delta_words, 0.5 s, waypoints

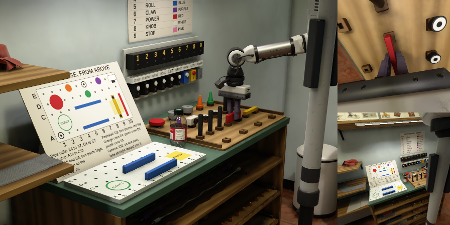R 247 530 1863, 0 100 0, -81 0 58, 14. Base. Camera 568, 0 27 96, 100 -1 0

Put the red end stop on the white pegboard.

R up 26 near 1 close 14
